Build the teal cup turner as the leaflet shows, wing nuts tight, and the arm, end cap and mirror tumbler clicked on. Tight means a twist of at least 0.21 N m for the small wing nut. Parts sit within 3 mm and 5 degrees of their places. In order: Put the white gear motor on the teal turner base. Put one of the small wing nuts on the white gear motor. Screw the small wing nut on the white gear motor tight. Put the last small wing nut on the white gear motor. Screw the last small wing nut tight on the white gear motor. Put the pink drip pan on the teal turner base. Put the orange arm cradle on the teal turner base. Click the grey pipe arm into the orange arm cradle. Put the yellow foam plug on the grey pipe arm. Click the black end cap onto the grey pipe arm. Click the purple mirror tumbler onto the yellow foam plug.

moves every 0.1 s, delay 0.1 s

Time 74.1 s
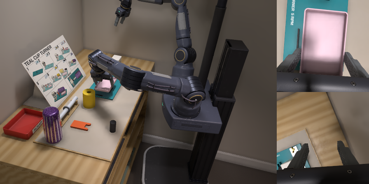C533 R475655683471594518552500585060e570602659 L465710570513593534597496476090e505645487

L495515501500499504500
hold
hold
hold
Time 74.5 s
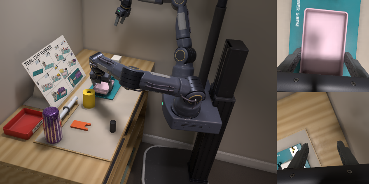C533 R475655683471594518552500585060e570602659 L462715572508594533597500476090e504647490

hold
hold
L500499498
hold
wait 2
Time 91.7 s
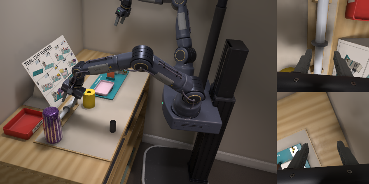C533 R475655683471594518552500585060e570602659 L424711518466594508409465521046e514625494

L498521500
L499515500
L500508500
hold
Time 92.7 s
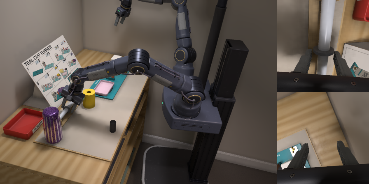C533 R475655683471594518552500585060e570602659 L423720518467594508409466522031e510629495

L501499499500500500469
hold
hold
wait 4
L501483499
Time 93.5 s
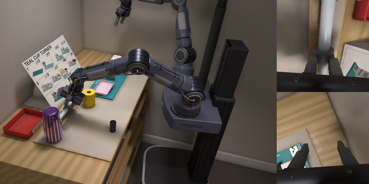C533 R475655683471594518552500585060e570602659 L423720518467594508409466522020e510629495

L503466500500501501500
L506452506498508501500e513481497
L510448513495516501500e514480499
L511446518492523501500e514481502
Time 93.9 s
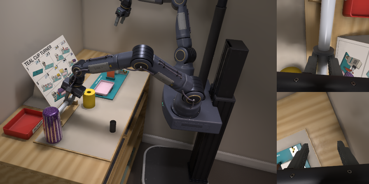C533 R475655683471594518552500585060e570601659 L425703520466594508412466532020e516622494

L513449523490528502500
L517458528488535502500
L521468532486540502500
L523479535485545503500
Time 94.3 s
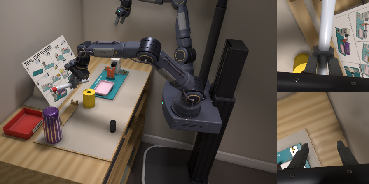C533 R475655683471594518552500585060e570602659 L431685531467594509440472575020e522614496

L523490535484546503500
L522497535484546503500
L522499536484547503500e498500505
L523499537484546503500e497501505
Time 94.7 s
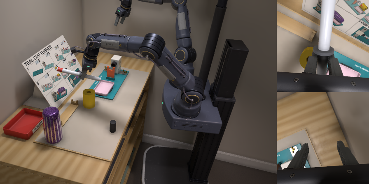C533 R475655683471594518552500585060e570602659 L441683547468595508503492600020e523612498

L523500536484545503500
L524499537485546503500
L523498537485546504500
L523499537484547504500
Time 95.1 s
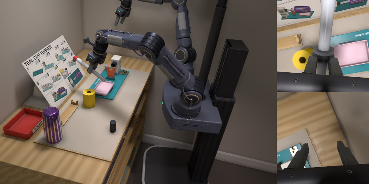C533 R475655683471594518552500585060e570601659 L450683562469595508564515576020e522612502

L523502535484546504500
L523511535485547504500
L523521534485546504500e488511513
L521531532487542504500
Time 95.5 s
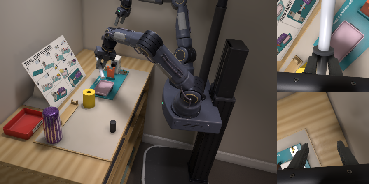C533 R475655683471594518552500585060e570601659 L460687576468594507594531515020e519614508

L518535526489534503500
L512533516493522502500
L506527507497510501500
L502514500
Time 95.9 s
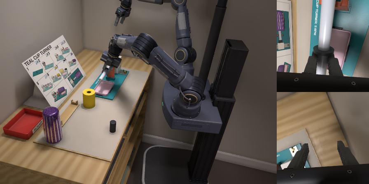C533 R475655683471594518552500585060e570602659 L465701584468594508592533479020e515619513

hold
L501499498500500500500
hold
hold
hold
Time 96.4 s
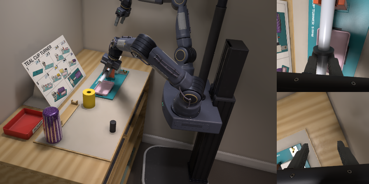C533 R475655683471594518552500585060e570602659 L465702584468594508592533479020e515619513

L500501500500500501500
L500504501
L501505502
L501505502500501501500
L502503503
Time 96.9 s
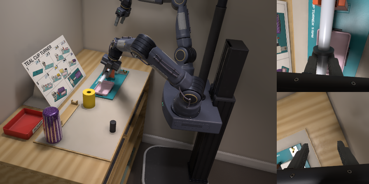C533 R475655683471594518552500585060e570602659 L465704585467594508592534479020e514620514

L502501504
L502499505
L502499505
L503499505
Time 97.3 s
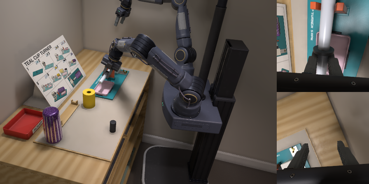C533 R475655683471594518552500585060e570602659 L465705587466594508591535478020e514620516

L503499505
L503499505
L502499505
L502499505
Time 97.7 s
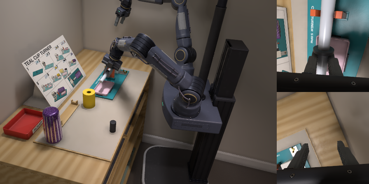C533 R475655683471594518552500585060e570602659 L466705589466594508591535478020e514621518

L502499505
L503499504
L503499504
L502499505
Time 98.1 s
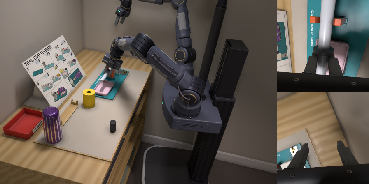C533 R475655683471594518552500585060e570602659 L466705592466594508591535478020e513621520

L502499505
L502499505
L502499505
L503499507
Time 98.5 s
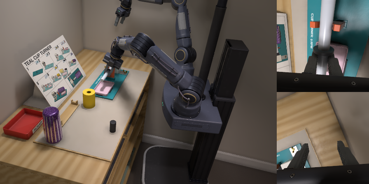C533 R475655683471594518552500585060e570602659 L466705593466594508591534478020e513621521

hold
hold
L501499500
hold
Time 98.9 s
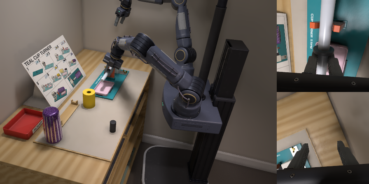C533 R475655682471594518552500585060e570602659 L467705594466594507591534478020e513621522

hold
hold
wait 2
L501498499
L500497496
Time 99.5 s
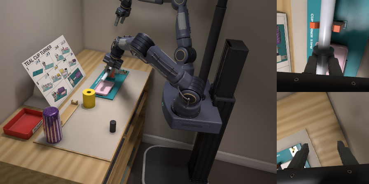C533 R475655683471594518552500585060e570602659 L467705594466594507591534478020e513621521

hold
hold
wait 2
L501499499
L501499499500500500500
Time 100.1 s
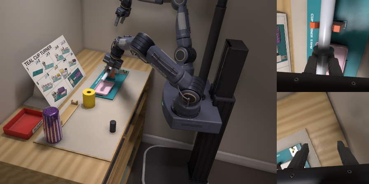C533 R475655683471594518552500585060e570601659 L467705594466594507591534478020e513621521

hold
L501499498
L501499499
hold
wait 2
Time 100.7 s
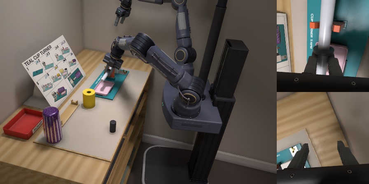C533 R475655683471594518552500585060e570601659 L467705594466594508591534478020e513621521

L501499499500500500520
hold
hold
hold
hold
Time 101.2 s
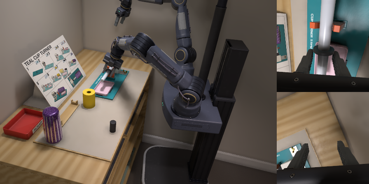C533 R475655683471594518552500585060e570602659 L467705594466594507591534478040e513621521

L502490497
L503474493501498500540
L499468480504488499540
L492473463509473497540
